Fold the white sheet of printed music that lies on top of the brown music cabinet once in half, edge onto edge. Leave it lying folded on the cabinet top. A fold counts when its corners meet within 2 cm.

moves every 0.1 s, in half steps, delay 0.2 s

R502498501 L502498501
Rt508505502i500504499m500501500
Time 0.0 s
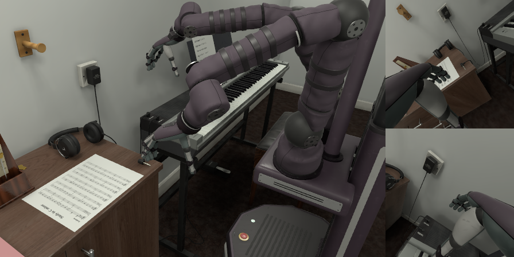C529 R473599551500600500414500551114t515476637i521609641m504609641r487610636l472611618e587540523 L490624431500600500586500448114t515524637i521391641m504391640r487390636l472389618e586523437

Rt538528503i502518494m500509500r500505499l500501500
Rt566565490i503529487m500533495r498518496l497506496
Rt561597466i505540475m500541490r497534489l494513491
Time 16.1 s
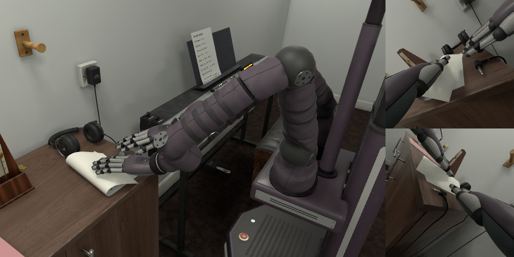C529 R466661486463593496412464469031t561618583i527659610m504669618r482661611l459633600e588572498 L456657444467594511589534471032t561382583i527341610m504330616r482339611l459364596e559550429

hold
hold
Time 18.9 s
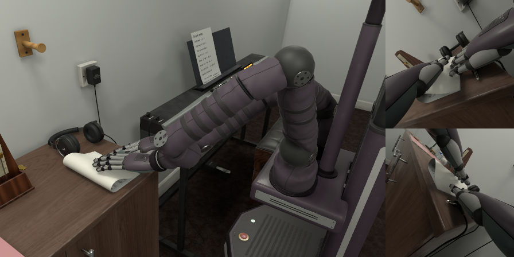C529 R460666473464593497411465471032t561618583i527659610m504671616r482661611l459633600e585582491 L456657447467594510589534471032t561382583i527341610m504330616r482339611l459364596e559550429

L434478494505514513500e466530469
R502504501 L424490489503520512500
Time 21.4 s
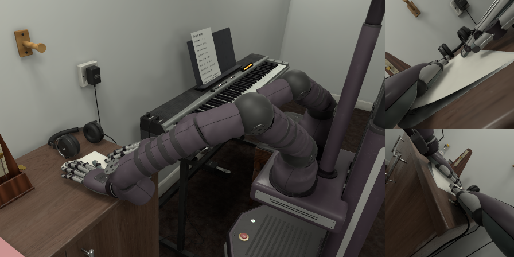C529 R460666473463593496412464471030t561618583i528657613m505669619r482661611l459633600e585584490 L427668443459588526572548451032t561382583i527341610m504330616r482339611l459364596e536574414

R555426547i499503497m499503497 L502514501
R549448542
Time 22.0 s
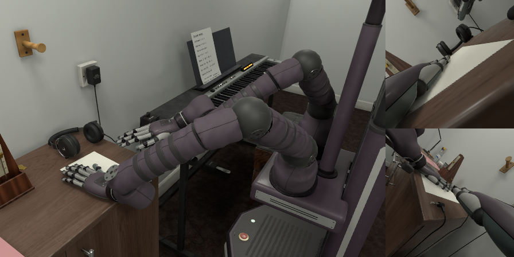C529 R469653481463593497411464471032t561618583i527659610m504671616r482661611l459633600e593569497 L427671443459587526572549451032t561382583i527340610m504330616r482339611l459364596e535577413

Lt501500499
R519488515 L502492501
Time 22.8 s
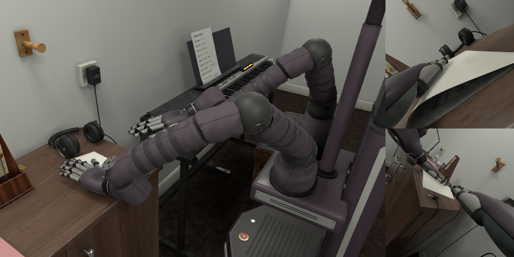C529 R480648491463593497411464471032t561618583i527659610m504671616r482661611l459633600e600561501 L425664440459587526569548447032t562381582i527340610m504330616r482339611l459364596e536574415

Rm500500499
L490490489497506501500
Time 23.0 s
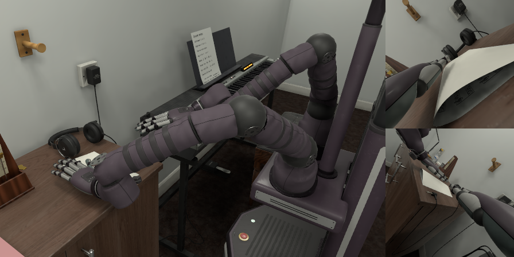C529 R483647495463593496411464471032t561618583i527659610m504671616r482661611l459633600e604557504 L420662436461588528564548440031t562381582i527340610m504330616r482339611l459364596e532577416

hold
R504498500
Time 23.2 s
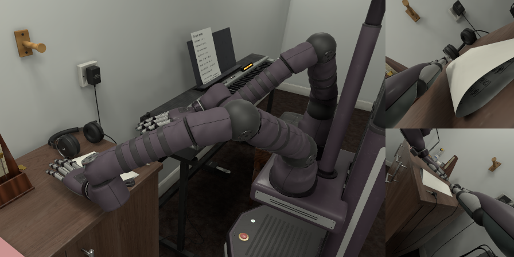C529 R483647495464593497411464471032t561618583i527659610m504671617r482661611l459633600e604557505 L418661434462588528562547437031t562381582i527340610m504330616r482339611l459364596e530580416

hold
Rm500500501 L502500501
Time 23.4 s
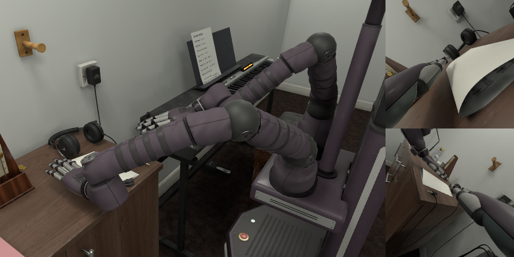C529 R484647495464593497411464471032t561618583i527659610m504671616r482661611l459633600e604557505 L418661434462588528561547436031t562381582i527340610m504330616r482339611l459364596e529580416

L501510503500502500500
L498524504
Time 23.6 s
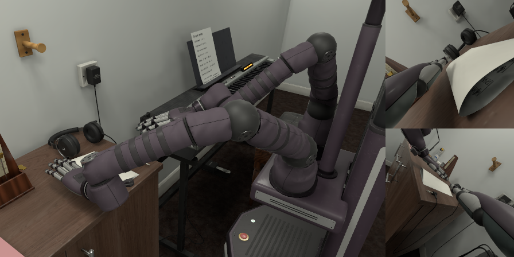C529 R484647495464593497411464471032t561618583i527659610m504671616r482661611l459633600e604557505 L418661434462588528561547436031t562381582i527340610m504330616r482339611l459364596e529580416

L498530504
Rm500500499 L499530502
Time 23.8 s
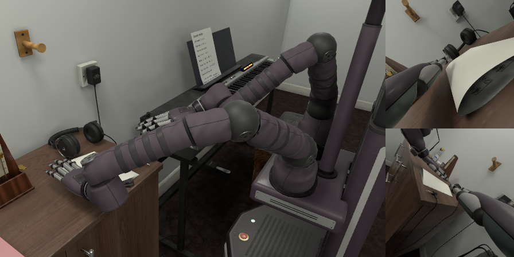C529 R484647495464593497411464471032t561618583i527659610m504671616r482661611l459633600e604557505 L418662434462588528561547436031t562381582i527340610m504330616r482339611l459364596e529580416

L502526501
R502498501m500500499 L502524501
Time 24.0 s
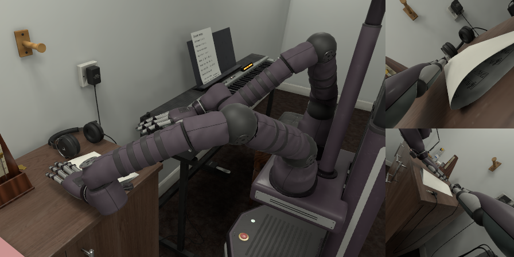C529 R484647495464593497411465471032t561618583i527659610m504671617r482661611l459633600e604557505 L417665434462588528561547436031t562381582i527340610m504330616r482339611l459364596e528582415

L502520501
L502520501
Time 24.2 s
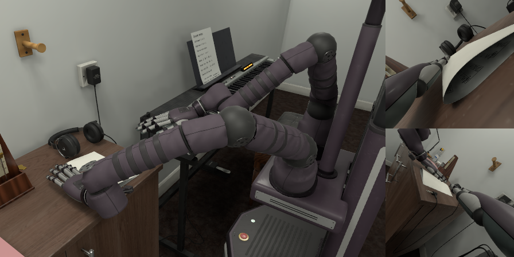C529 R484647495464593497411465471032t561618583i527659610m504671616r482661611l459633600e604557505 L417667434462588528561547436031t562381582i527340610m504330616r482339611l459364596e527584415

L502516501
L502512501
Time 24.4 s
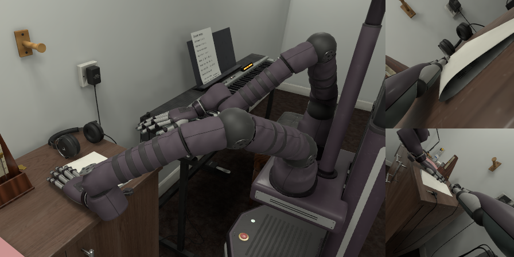C529 R484647495464593497411464471032t561618583i527659610m504671616r482661611l459633600e604557505 L417669434462588528561547436031t562381582i527340610m504330616r482339611l459364596e527585415

L502506501
Lt500500501
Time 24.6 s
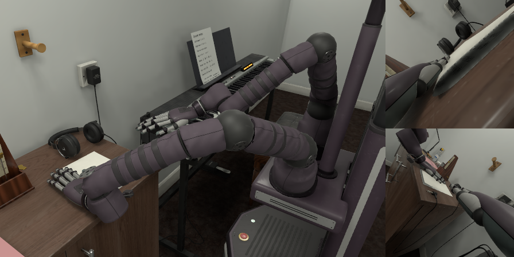C529 R484647495464593497411464471032t561618583i527659610m504671616r482661611l459633600e604557505 L417670434462588528561547436032t562381582i527340609m504330616r482339611l459364596e527586414

Li500502501
hold
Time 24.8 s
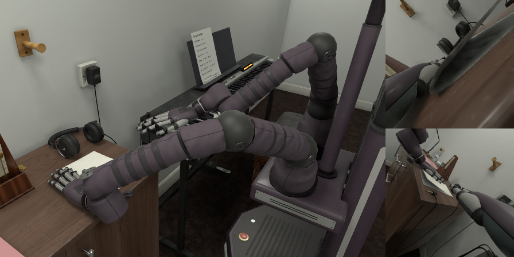C529 R484647495464593497411464471032t561618583i527659610m504671616r482661611l459633600e604557505 L417670434462588529561547436032t562381582i527340609m504330616r482339611l459364596e526586414

Lt498500501i500502502
Lt500501501
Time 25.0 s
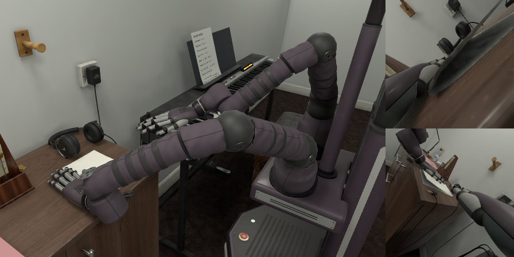C529 R484647495464593497411464471032t561618583i527659610m504671616r482661611l459633600e604557505 L417671434462588529561547436032t562381582i527340609m504330616r482339611l459364596e526586414

hold
hold
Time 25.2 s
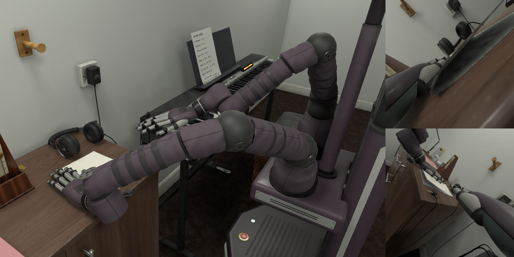C529 R484647495464593497411465471032t561618583i527659610m504671616r482661611l459633600e604557505 L417670434462588529561547436031t560381583i527340609m504330616r482339611l459364596e526586414

L504506500i500502502
L504504500t502501500i500502503
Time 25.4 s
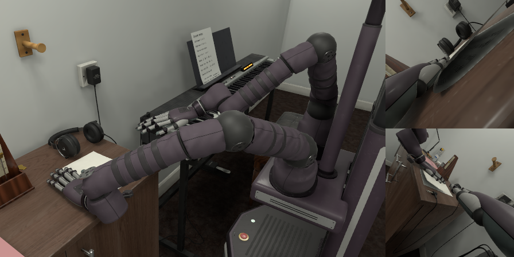C529 R484647495464593497411465471032t561618583i527659610m504671616r482661611l459633600e604557505 L417670434462588529561547436032t560381583i527340609m504330616r482339611l459364596e526586414

L504496500
L504486500
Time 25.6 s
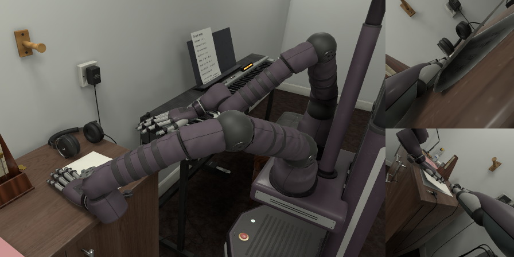C529 R484647495464593497411464471032t561618583i527659610m504671616r482661611l459633600e604557505 L417670434462588529561547436032t560381583i527340609m504330616r482339611l459364596e526586414

L502476501t502501500
L505466498t501500500i500502502
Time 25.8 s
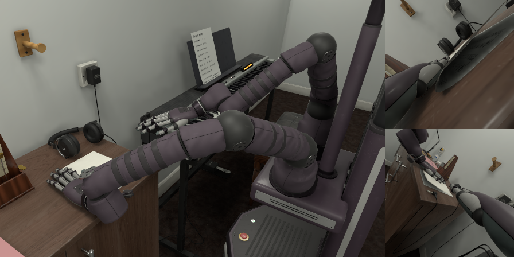C529 R484647495464593497411465471032t561618583i527659610m504671616r482661611l459633600e604557505 L417670434463588529561547436032t561382583i527340610m504330616r482339611l459364596e526586414

L528448487502502496500t500499500i500500499
L556432469502502490500t499499500i500499498
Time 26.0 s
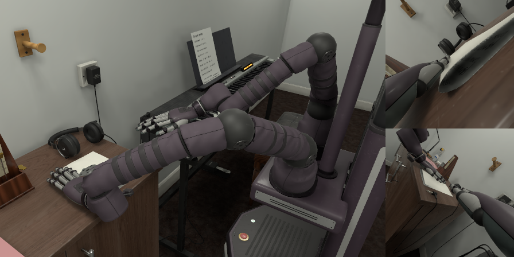C529 R484647495464593497411465471032t561618583i527659610m504671616r482661611l459633600e604557505 L417669434462588529561547436032t562382583i527342611m504330616r482339611l459364596e527585414

L583426450503500488500
L597434439502500490500i500499499
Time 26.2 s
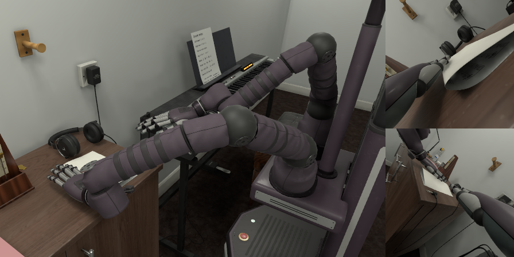C529 R484647495464593497411465471032t561618583i527659610m504671616r482661611l459633600e604557505 L418666434463588529561547436031t563382583i527342612m504330616r482339611l459364596e528583415

L604452431502500492500
L608464429501500494500
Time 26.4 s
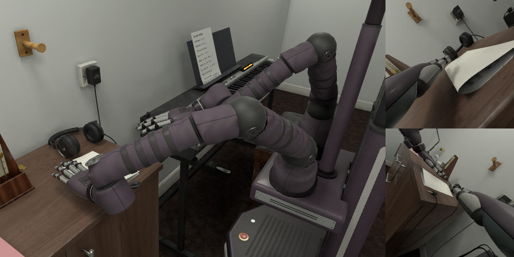C529 R484647495464593497411465471032t561618583i527659610m504671616r482661611l459633600e604557505 L427658429466589530563545436031t561382583i527341610m504330616r482339611l459364596e533577415

L611472426
L612478424500500496500
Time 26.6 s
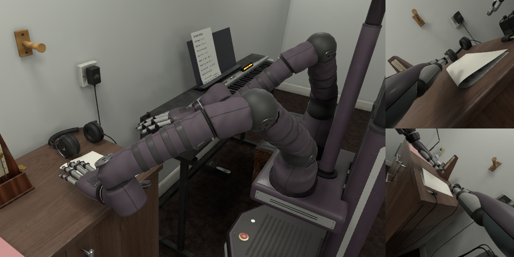C529 R484647495464593497411465471032t561618583i527659610m504671616r482661611l459633600e604557505 L435655423468590530564544436031t561381583i527341610m504330616r482339611l459364596e538572414

L612482424
L612484424497502497500
